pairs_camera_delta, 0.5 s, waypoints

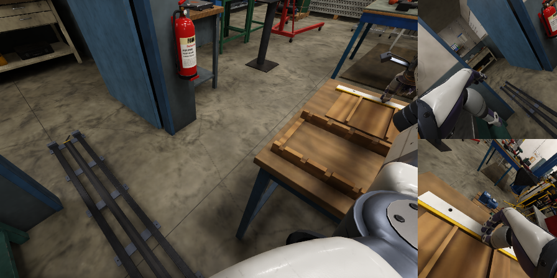R 708 -162 716, 2 67 74, 69 -55 47, 3, tips 15 39 125, 24 56 125, 6 58 125, -10 40 66, -22 39 60. L -530 54 185, -19 35 92, 41 88 -25, 96, tips 15 12 123, 21 -106 124, 4 -106 125, -13 -107 122, -28 -104 102. Base. Camera 436, 0 -69 -72

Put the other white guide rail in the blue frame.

R: position x=+1 y=-9 z=-9 rotation rx=+0.5 ry=+0.4 rz=-0.3 grip=+28 thumb thumb_x=+0 thumb_y=-17 thumb_z=+0 index index_x=+0 index_y=+16 index_z=+0 middle middle_x=+0 middle_y=+14 middle_z=+0 ring ring_x=+0 ring_y=+0 ring_z=+0 little little_x=+0 little_y=+0 little_z=+0 | L: position x=+0 y=+0 z=+0 | base forward=+0 left=+0 turn_left=+0.0
